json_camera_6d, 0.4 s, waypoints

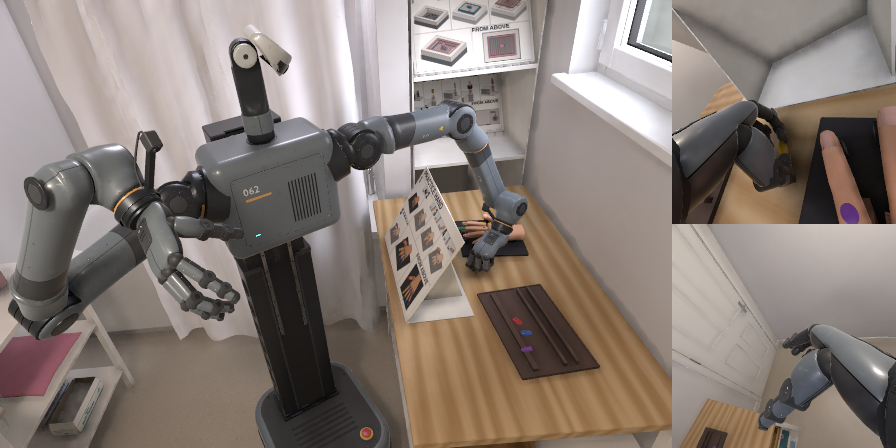R -145 57 622, 85 33 41, 5 72 -69, 96, tips 17 -13 122, 29 106 123, 6 107 125, -18 107 121. L 459 140 1413, 11 82 56, 78 -42 46, 9, tips 17 -28 107, 25 -62 108, 6 -44 73, -13 -40 65. Base. Camera 953, -11 -82 -56
{"right": {"position": [-0.145, 0.057, 0.622], "rotation": [0.522, -0.606, -0.600, 0.047, 0.723, -0.689], "gripper": 0.096, "thumb": [0.017, -0.013, 0.122], "index": [0.029, 0.106, 0.123], "middle": [0.006, 0.107, 0.125], "ring": [-0.018, 0.107, 0.121]}, "left": {"position": [0.459, 0.140, 1.413], "rotation": [-0.611, -0.386, 0.691, 0.784, -0.419, 0.459], "gripper": 0.009, "thumb": [0.017, -0.028, 0.107], "index": [0.025, -0.062, 0.108], "middle": [0.006, -0.044, 0.073], "ring": [-0.013, -0.040, 0.065]}, "base": [0.000, 0.000, 0.000]}

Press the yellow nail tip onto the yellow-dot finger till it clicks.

{"right": {"position": [-0.145, 0.057, 0.622], "rotation": [0.522, -0.606, -0.600, 0.048, 0.723, -0.689], "gripper": 0.096, "thumb": [0.017, -0.013, 0.122], "index": [0.029, 0.106, 0.124], "middle": [0.006, 0.107, 0.125], "ring": [-0.018, 0.107, 0.121]}, "left": {"position": [0.459, 0.140, 1.413], "rotation": [-0.611, -0.386, 0.691, 0.784, -0.419, 0.459], "gripper": 0.007, "thumb": [0.017, -0.027, 0.108], "index": [0.025, -0.058, 0.109], "middle": [0.006, -0.044, 0.075], "ring": [-0.013, -0.040, 0.067]}, "base": [0.000, 0.000, 0.001]}
